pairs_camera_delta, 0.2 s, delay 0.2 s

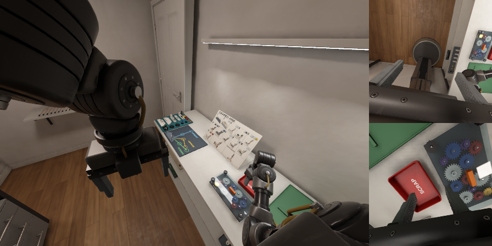R 392 349 724, -1 82 57, -97 13 -20, 60. L -102 128 278, 0 83 56, 92 -22 32, 110. Base. Head -23 34. Camera 799, 0 -82 -57

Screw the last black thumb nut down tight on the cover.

R: position x=+1 y=+0 z=+0 rotation rx=-0.1 ry=+0.0 rz=-0.2 | L: position x=+1 y=+0 z=+0 | base forward=+0 left=+0 turn_left=+0.0
